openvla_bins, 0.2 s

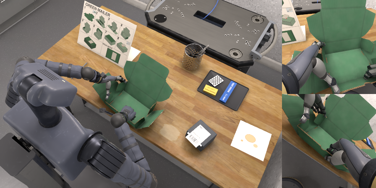R -92 132 1433, -9 47 88, 46 -76 45, 0, tips 17 39 124, 23 53 124, 4 50 124, -12 46 120, -27 48 109. L -142 -13 1496, 39 81 44, -57 59 -58, 96, tips 15 37 106, 22 -130 106, 4 -131 108, -12 -131 104, -30 -124 84. Base. Camera 2063, 0 -55 -83

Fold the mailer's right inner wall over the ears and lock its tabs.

128 128 128 128 128 128 0 128 128 128 128 128 128 128 128 128 128 128 128 128 128 128 125 134 125 129 128 127 255 128 128 128 128 128 128 128 128 128 128 128 128 128 128 128 128 128 128
